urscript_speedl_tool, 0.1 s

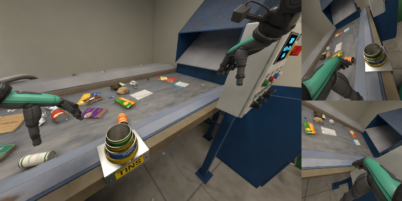R 292 114 375, 0 100 0, 6 0 100, 96, tips 15 -12 123, 21 106 124, 4 106 125, -13 107 122, -28 104 102. L -276 223 230, 7 100 -3, -46 1 -89, 96, tips 15 10 124, 22 -104 125, 4 -104 125, -13 -104 121, -28 -103 103. Base. Camera 504, 0 50 87, 100 1 0

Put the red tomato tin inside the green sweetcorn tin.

speedl(in_tool([0.000, 0.000, 0.000, 0.00, 0.00, 0.00]), a=5) # right
rq_move(0) # right
set_thumb([0.000, 0.000, 0.000]) # right
set_index([0.000, 0.000, 0.000]) # right
set_middle([0.000, 0.000, 0.000]) # right
set_ring([0.000, 0.000, 0.000]) # right
set_little([0.000, 0.000, 0.000]) # right
speedl(in_tool([-0.260, 0.149, -0.011, 0.07, 0.10, -0.89]), a=5) # left
rq_move(0) # left
set_thumb([0.000, 0.000, 0.000]) # left
set_index([0.000, 0.000, 0.000]) # left
set_middle([0.000, 0.000, 0.000]) # left
set_ring([0.000, 0.000, 0.000]) # left
set_little([0.000, 0.000, 0.000]) # left
set_base([0.000, 0.000, 0.00])
